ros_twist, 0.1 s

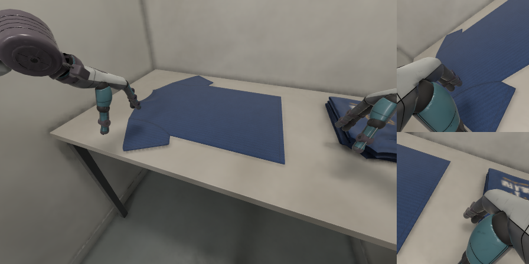R 612 -435 938, -5 30 -95, 89 -43 -18, 119, tips 21 -13 152, 30 130 154, 6 130 155. L 686 244 951, 0 0 -100, -94 35 0, 119, tips 21 14 152, 30 -130 154, 6 -130 154. Base. Head 0 40. Camera 264 0 1237, 77 0 -64, 0 -100 0

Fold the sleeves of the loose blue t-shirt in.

right_twist: {linear: {x: 0.014, y: 0.099, z: -0.023}, angular: {x: 0.00, y: 0.05, z: 0.08}}
right_gripper: {position: 0.119}
right_thumb: {thumb_x: 0.000, thumb_y: 0.000, thumb_z: 0.000}
right_index: {index_x: 0.000, index_y: 0.000, index_z: 0.000}
right_middle: {middle_x: 0.000, middle_y: 0.000, middle_z: 0.000}
left_twist: {linear: {x: 0.000, y: 0.000, z: 0.000}, angular: {x: 0.00, y: 0.00, z: 0.00}}
left_gripper: {position: 0.119}
left_thumb: {thumb_x: 0.000, thumb_y: 0.000, thumb_z: 0.000}
left_index: {index_x: 0.000, index_y: 0.000, index_z: 0.000}
left_middle: {middle_x: 0.000, middle_y: 0.000, middle_z: 0.000}
cmd_vel: {linear: {x: 0.000, y: 0.000}, angular: {z: 0.00}}
head: {pan: 0.00, tilt: 0.00}
